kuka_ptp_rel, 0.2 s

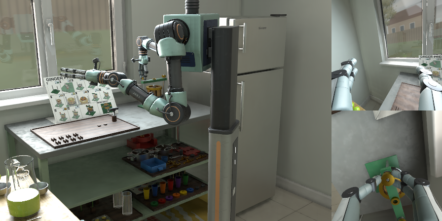R joints 51 35 47 22 -103 20, 579 -558 217, 0 0 -100, 73 -68 0, 21, tips 0 -19 145, 12 18 146, -12 19 146. L joints -15 8 132 -4 -23 91, 549 250 373, 100 -2 8, -1 -98 -18, 126, tips 0 75 145, 12 -74 147, -12 -74 147. Torso joints 852. Base. Camera -517 1692 650, 37 -89 -26, -92 -38 -1

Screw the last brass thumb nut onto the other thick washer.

R: PTP_REL {A1 0.50, A2 -0.16, A3 -0.81, A4 -0.29, A5 0.27, A6 24.36}
R: GRIP(5.2)
L: PTP_REL {A1 0.04, A2 -0.10, A3 -0.03, A4 0.10, A5 -0.02, A6 -0.19}
